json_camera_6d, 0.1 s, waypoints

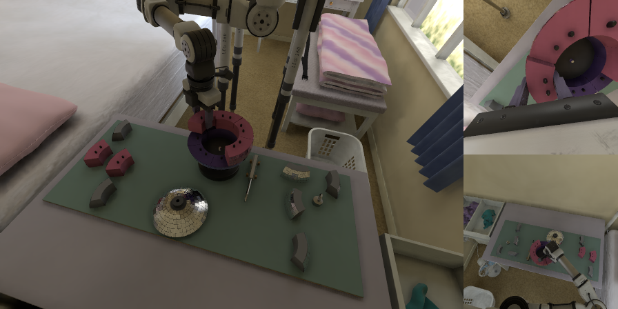R -89 -107 667, -6 63 77, 70 58 -42, 44. Base. Camera 604, 7 -64 -76
{"arm": {"position": [-0.089, -0.107, 0.667], "rotation": [0.710, -0.513, 0.483, 0.702, 0.577, -0.417], "gripper": 0.044}, "base": [0.000, 0.000, 0.000]}

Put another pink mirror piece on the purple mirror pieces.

{"arm": {"position": [-0.088, -0.106, 0.666], "rotation": [0.709, -0.513, 0.483, 0.702, 0.577, -0.418], "gripper": 0.041}, "base": [0.000, 0.000, 0.000]}
